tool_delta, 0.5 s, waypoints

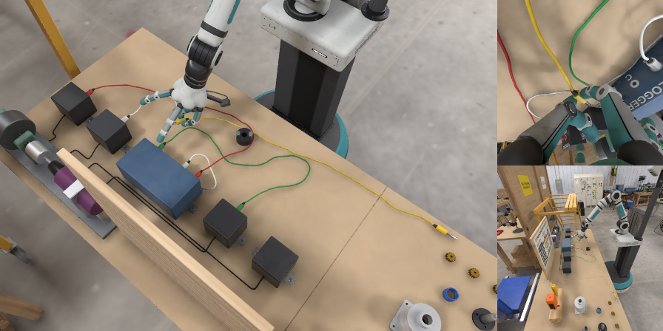R -184 941 663, -34 93 -16, -83 -38 -42, 158, tips 0 28 100, 12 -3 145, 69 96 129, -69 95 130, -12 -4 146. Base. Camera 1008, 1 88 48, 100 -1 0

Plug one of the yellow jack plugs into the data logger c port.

R556511516500516463500t500500500i493501497m499499501r500499500l507501497 B500500500
